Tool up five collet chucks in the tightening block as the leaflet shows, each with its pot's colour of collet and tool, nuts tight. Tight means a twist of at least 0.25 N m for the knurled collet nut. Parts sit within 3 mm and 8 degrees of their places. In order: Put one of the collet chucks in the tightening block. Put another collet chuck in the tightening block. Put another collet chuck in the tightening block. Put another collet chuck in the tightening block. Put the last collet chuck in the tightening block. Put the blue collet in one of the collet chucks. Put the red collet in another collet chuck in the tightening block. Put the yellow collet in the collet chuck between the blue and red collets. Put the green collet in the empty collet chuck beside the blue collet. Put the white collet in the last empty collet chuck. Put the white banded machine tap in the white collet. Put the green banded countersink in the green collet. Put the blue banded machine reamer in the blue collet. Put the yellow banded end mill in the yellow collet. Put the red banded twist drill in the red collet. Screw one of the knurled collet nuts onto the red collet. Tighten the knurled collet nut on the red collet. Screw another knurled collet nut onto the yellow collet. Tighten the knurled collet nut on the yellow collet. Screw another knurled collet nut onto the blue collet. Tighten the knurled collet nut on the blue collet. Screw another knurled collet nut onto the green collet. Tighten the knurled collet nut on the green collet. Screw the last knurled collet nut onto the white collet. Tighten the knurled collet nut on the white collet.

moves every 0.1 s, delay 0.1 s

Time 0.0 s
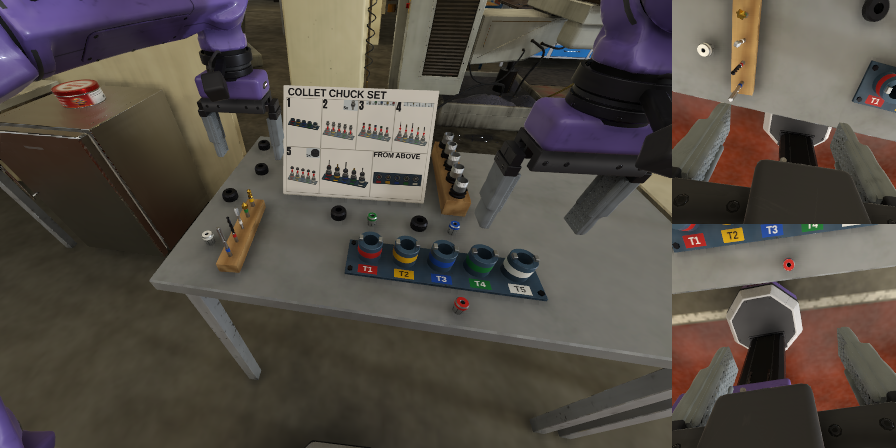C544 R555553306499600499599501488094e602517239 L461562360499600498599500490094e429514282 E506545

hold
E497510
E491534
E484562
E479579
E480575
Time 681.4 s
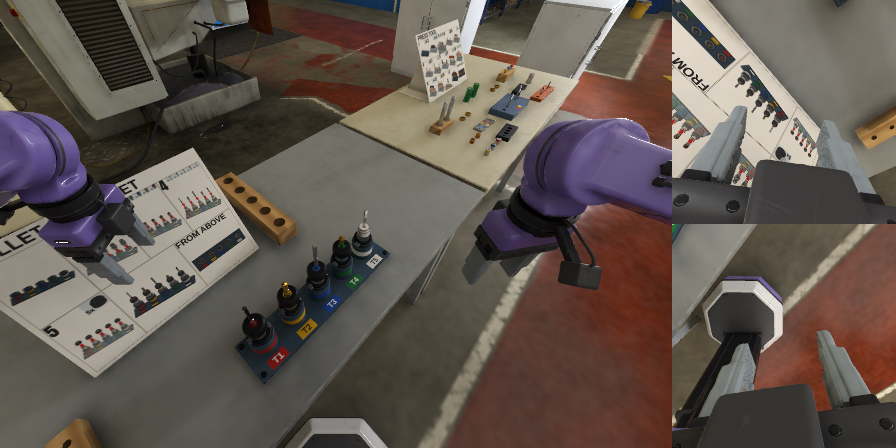C548 R561593307499600499599501517059e624547252 L412595314500600501503501400066e364564248 E500549

L452515455499475501500e502552449
L451515454499475502500e507536441
L451514453499475502500e511521436
L452513451498475502500e515511432
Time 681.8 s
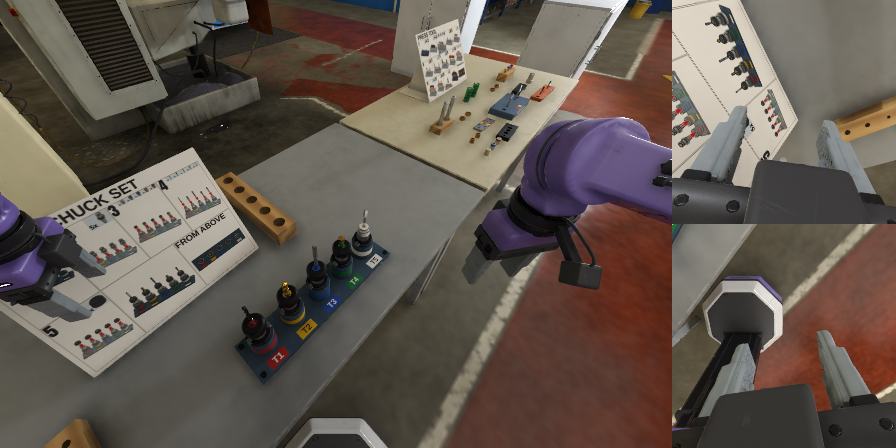C548 R561592307499600499599501517059e624546252 L398599301500600501528501404066e363583234 E500549

L452514450498475501500e519505432
L453514451498476501500e523501434
L453515452499476501500e527498438
L452515455499476501500e528494444
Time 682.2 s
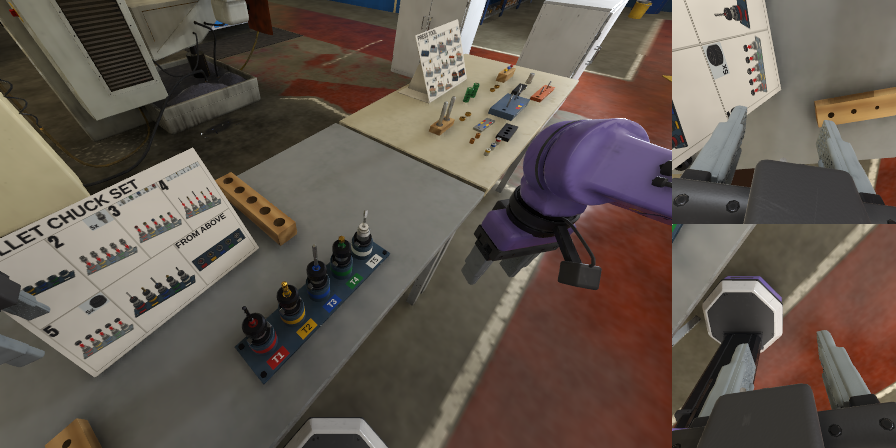C548 R561593307499600499599501517059e624546252 L383603287500600500552500415066e368587213 E500549

L450515460499476501500e526491453
L448515466499476501500e521489465
L443514474499476501500
L439515481499476501500
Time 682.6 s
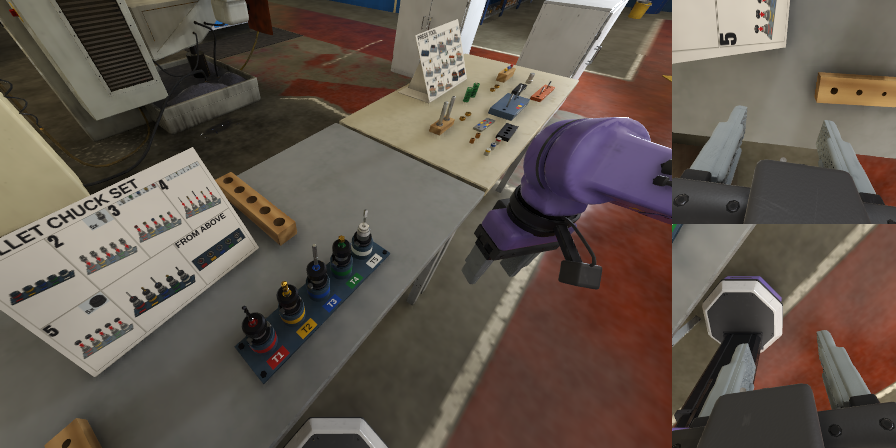C548 R561592307499600499599501517059e624546252 L368608275500600500572500431066e376585197 E500549

L434516488499476501500
L431517494500476501500
L430516502500476501500
L432515510500477501500e482507532
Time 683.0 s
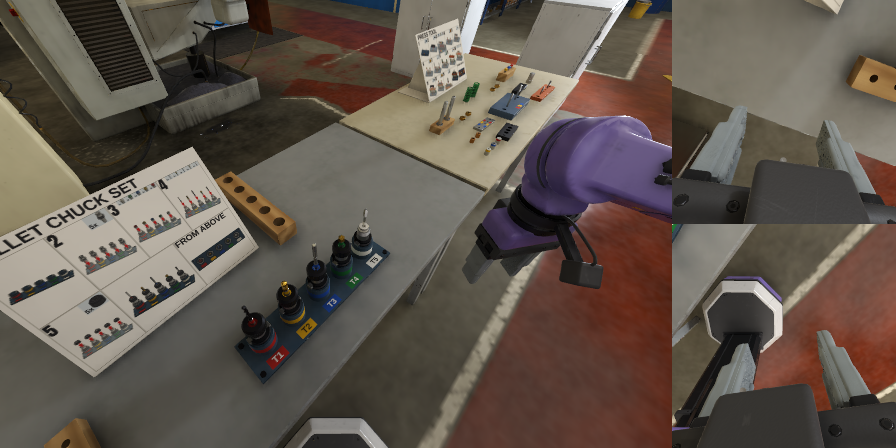C548 R561592307499600500599501517059e624546252 L348612270500600499588500452066e377585196 E500549

L436516520500478501500
L440518529500479501500
L445520538500481502500
L450520544500483502500
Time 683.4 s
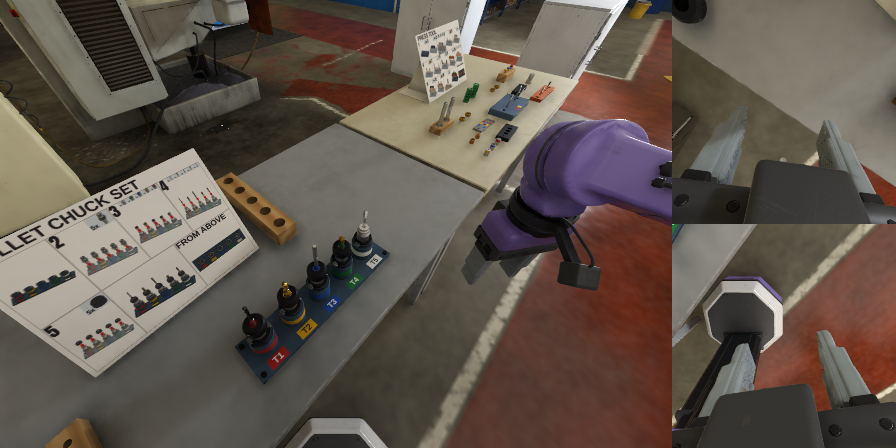C548 R561593307499600500599501517059e624547252 L328618275501600499597499474066e371587207 E500549

L453519550500484502500
L456520552500485501500
L461524549500486502500
L467529541500489502500
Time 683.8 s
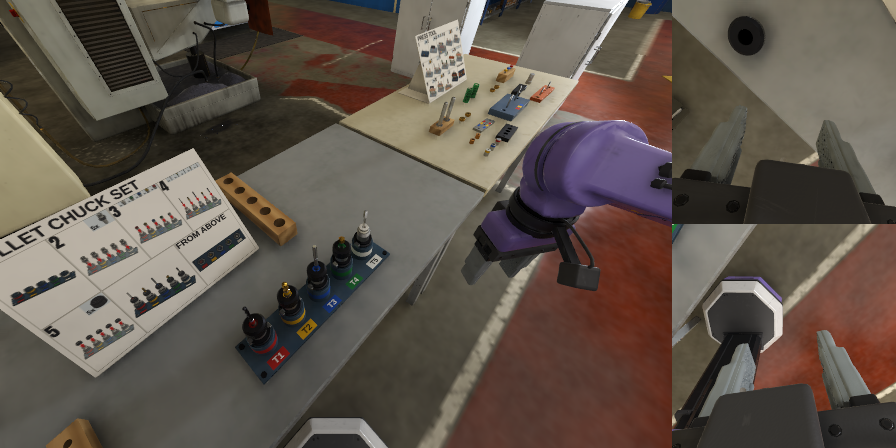C548 R561593307499600500599501517059e624547252 L313625289501600498600498492066e364583225 E500549

L475533530501492503500
L483536520
L489534512501498502500
L493531508
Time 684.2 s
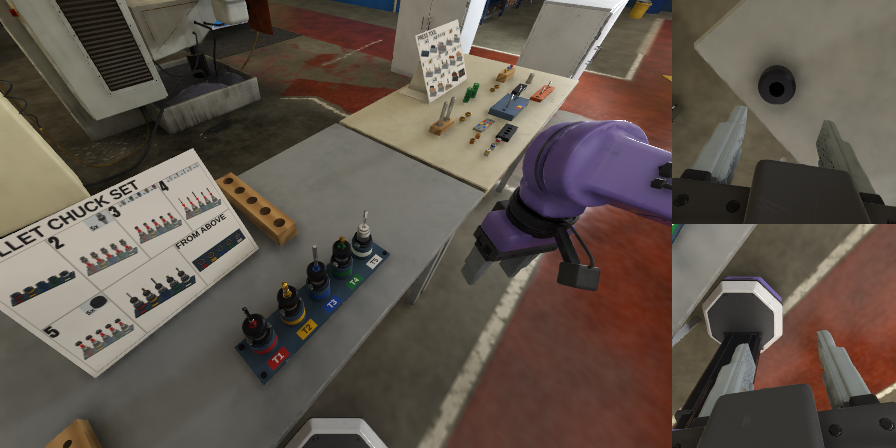C548 R561593307499600499599501517059e624547252 L304635300501600498600499502066e363576240 E500549

L496525505
L498518504
L499511503
hold
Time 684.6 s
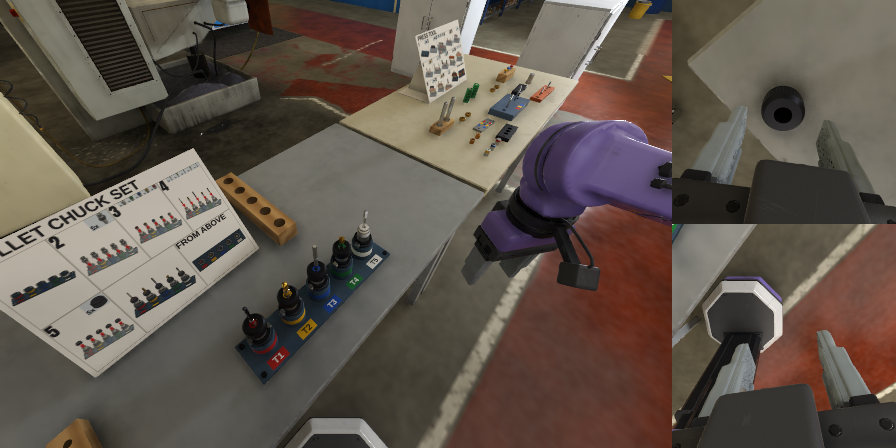C548 R561593307499600499599501517059e624547252 L303644302500600498600500503066e363575245 E500549

hold
hold
hold
L500503500500500500497
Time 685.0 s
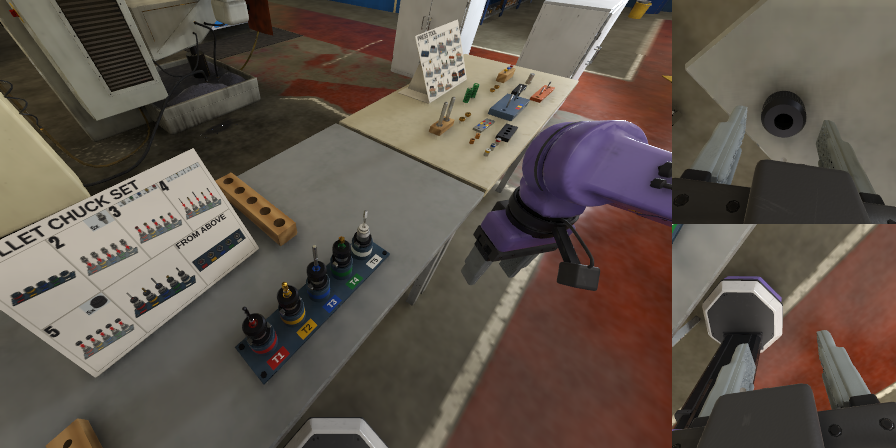C548 R561593307499600499599501517059e624547252 L302645302500600498600500503066e363575246 E500549

L500507501500500500504
L499510501
L499512501
L499511501
